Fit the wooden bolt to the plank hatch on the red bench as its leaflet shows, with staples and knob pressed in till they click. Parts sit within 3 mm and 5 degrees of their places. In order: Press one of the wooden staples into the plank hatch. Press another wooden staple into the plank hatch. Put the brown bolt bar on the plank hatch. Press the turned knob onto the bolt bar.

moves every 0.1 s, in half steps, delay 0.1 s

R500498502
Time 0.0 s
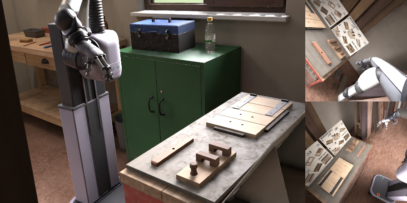C521 R452573510500600501582501443081t513490603i518589604m503589605r489590602e430508593

B504501499
B515503496
R504500501 B530505491
B544507487
B554509484
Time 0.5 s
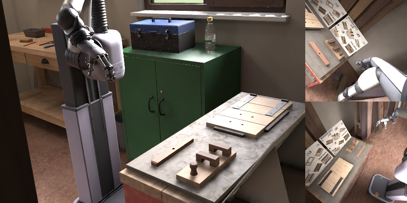C521 R458572506500600501581500442081t513490603i518589604m503589605r489590602e438509588

B560510482
B562510481
B559510482
B552509484
B541507487
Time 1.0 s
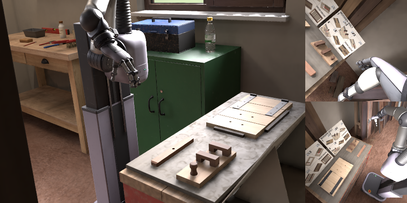C521 R478573490500600501577501437081t513490603i518589604m503589605r489590602e462508574

B527504492
hold
hold
hold
hold
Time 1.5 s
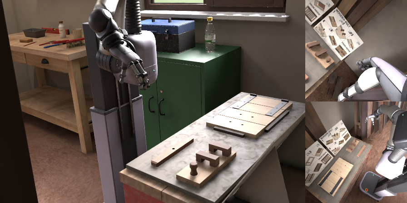C521 R480572487500600501576500436081t513490603i518589604m503589605r489590602e467508571

hold
hold
hold
hold
R511506506500494500500t500504501i500496501m500496500r500496500e510502496
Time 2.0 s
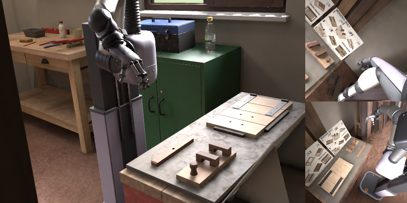C521 R481573486500600501577501436081t513490603i518589604m503589605r489590602e467508571

R524514508500486500500t500511501i500488501m500488500r500488500e521506492
R539524513500474500500i500487501m500488500r500488500e530508487
R550530518500466500500t500512500i500489500m500488500r500489500e532510484
R556536521500462500500t500504500i500499500m500499500r500495500e533512482
R558540520500462500500t501519500i500491500m500495500r500495500e535516480
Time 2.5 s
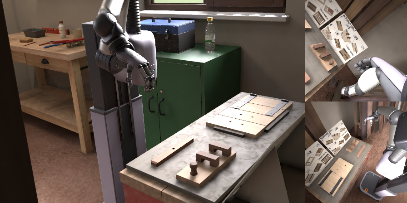C521 R488577489500600501586501449058t513504605i518574606m503575605r490575602e472510568

R559542522500462500500t500504500i500499500m500499500e539518479
R559544522500460500500t501517498i500491499m500493499e541518479
R559542524500460500500t500495500i500501500m500497500
R557540524500460498500
R557540524500460498500t499491500i500503500
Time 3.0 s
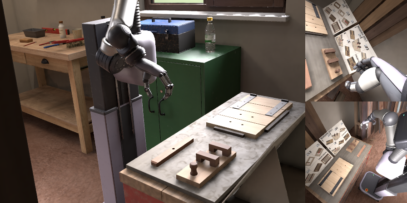C521 R500586493499600501597501475047t513511605i518570606m503571605r490572602e479513564

R557540526500460498500e514514477
R559538526500460500500
R562538528500462500500
R559538526500462500500
R557540524500462500500
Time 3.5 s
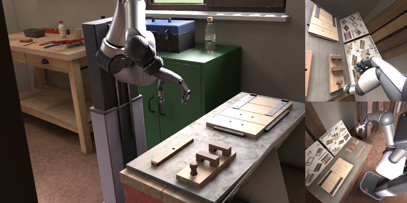C521 R512595498499600501600501503051t512507604i518571605m503571605r490572602e482516559

R555540523500460500500
R554542521500460500500
R555544525500460500500
R555542527500460498500
R558540528500460498500
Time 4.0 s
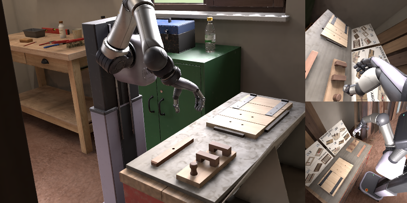C521 R523603502499600501595501530051t512507604i518571605m503571605r490572602e486521553

R557538526500460498500
R557536524500462500500
R557534523500462500500
R557538523500462500500
R557542523500460500500
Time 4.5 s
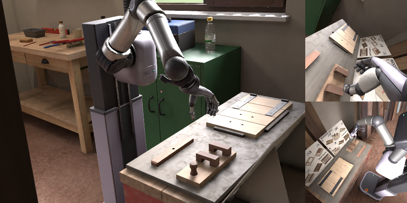C521 R534610506499600500585501553051t512507604i518571605m503571605r490572602e490526549

R557544523500460498500
R556542521500462498500
R548536518500468498500
R537526514500476500500
R522514510500484500500
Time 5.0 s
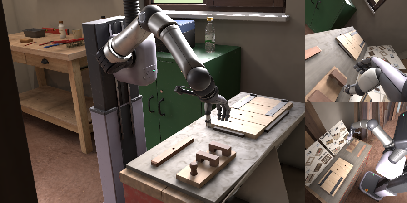C521 R546619510499600500567500574051t512507604i518571605m503571605r490572602e498538544

R511506506
hold
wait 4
R501496504
hold
hold
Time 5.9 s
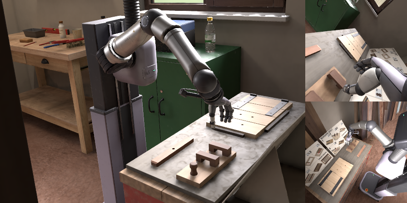C521 R547620511499600500564500577051t512507604i518571605m503571605r490572602e499539543

hold
R498498502
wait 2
R501508504
R501518506
R504536510e512516500
R504546510
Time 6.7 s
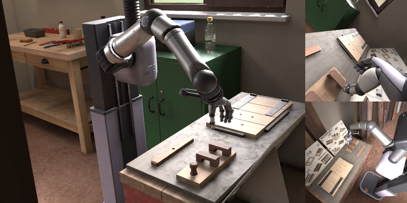C521 R547621511499600500564500577051t512507604i518571605m503571605r490572602e499539543

R506554509
R504556510
R505556507498502500500
R503556506
R503556504
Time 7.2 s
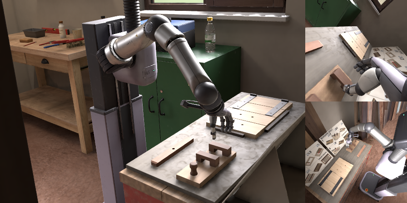C521 R548633513499600500565500576051t512507604i518571605m503571605r490572602e502546541

R503552504
R501546504e511530492
R499536506
R497522507
hold
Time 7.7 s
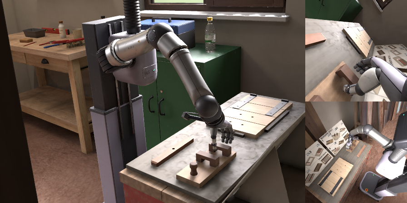C521 R549643513499600500565501576051t512507604i518571605m503571605r490572602e504551539

hold
hold
hold
Rt500506500i500495500m500495500r500495500
hold
Rt500506500i500495500m500495500r500495500
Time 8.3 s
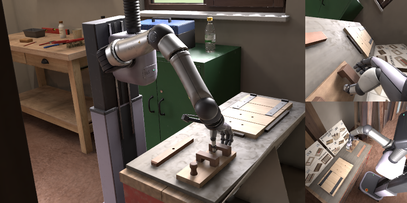C521 R548644513499600500565501576044t512511604i518567605m503567605r490568602e504552539

Rt500504500i500495500m500495500r500495500
Rt500504500i500495500m500495500r500495500
R500498502t500504500i500495500m500495500r500495500
Rt500504500i500495500m500495500r500495500
Rt500504500i500495500m500495500r500495500
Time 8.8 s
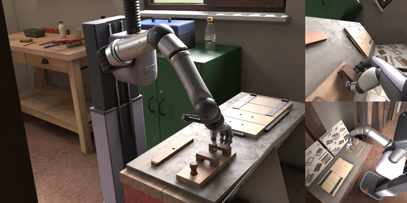C521 R548644513499600500565501576030t513517604i518560605m503560605r490561602e504551539

Rt500504500i500495500m500495500r500495500
Rt500504500i500495500m500495500r500495500
Rt500504500i500494500m500495500r500495500
Rt500507499i500496499m500498499r500494500
Rt502523492i499488495m500494497r500496499
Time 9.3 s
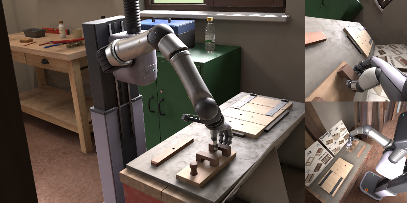C521 R549644514499600500565501576023t513519605i518554606m503555606r489554603e504551539

Rt504537483i499481491m500490495r500494498
Rt505539480i499479490m500489495r501493497
Rt505539480i500477490m501487495
hold
hold
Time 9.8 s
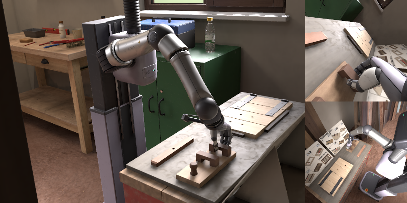C521 R548644513499600500565501576020t513522604i514554605m504554605r490554602e504552539

Rr500494498
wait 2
R500492502
R500486502
R500480502
R500474502
R500474502
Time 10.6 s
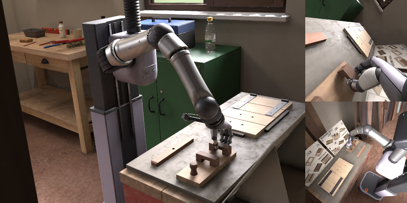C521 R549642513499600500565501576020t513522604i514554605m504554605r489554602e504550540

R500470500
R500468502t502538480i502476490
R500464502
R500462502
R500464502t500538480i498477490
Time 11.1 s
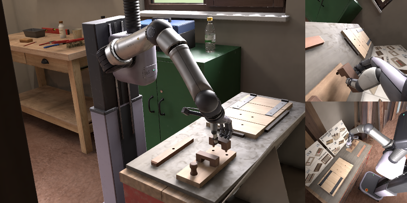C521 R549636513499600500565501576019t516522604i519554605m504554605r489553602e503546541

R500474502
hold
hold
Rt501539480i497478491r501494498
hold
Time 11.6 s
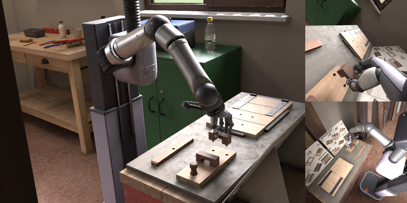C521 R549632513499600500565501576020t514522604i520554605m504554605r489554602e502544542

hold
R509498519t501538480i502475489
R519498537e512494524
R532498565500498500500
R541498582i499477490
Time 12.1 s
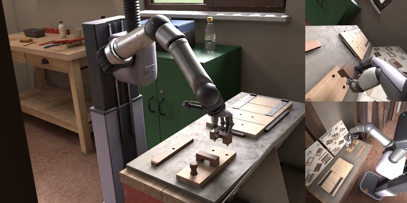C521 R550632515499600500565501576020t513522604i518554605m504554605r490553602e503544543

R547498593i498479491
R547498595500498500500
R547496593i501477490e513484538
R547496591500498498500i497479491e507486529
R548496591500498498500e501488518
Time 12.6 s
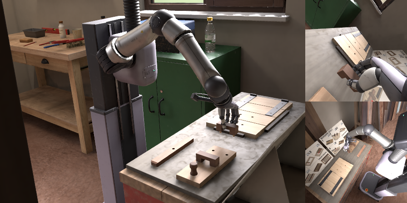C521 R560632534499600500564501577020t511522604i517554605m504554605r490554602e507540553

R549498593i500477490e500492512
R549496595500496500500e501494508
R551494597
R551494597e511502516
R551496595e513508516
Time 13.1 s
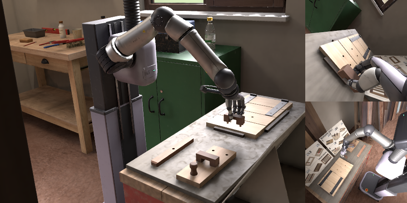C521 R570632553499600499562501578020t511522604i517554605m504554605r489554602e508539557

R549496593500498498500e512512510
R549496593t505539480i499478490e515514514
R549504593e519524515
R548514591i497479491e525534516
R548524589t507540480i491484493e529542515
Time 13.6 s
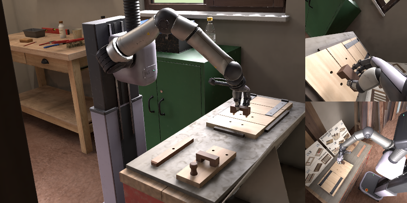C521 R580632570500600499561501579019t510521604i526551605m504554605r490555602e510542559

R545526585e531546517
R539524572t510540480i491484493e527542516
R530518556t510540480i496480492
R518510533e511522506
Ri495478490
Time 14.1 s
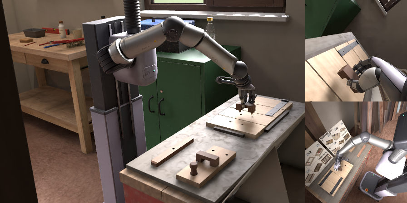C521 R589637586499600499562501579020t513521604i524553605m504554605r490554602e516551563

hold
hold
hold
hold
Rt506540479i492478490
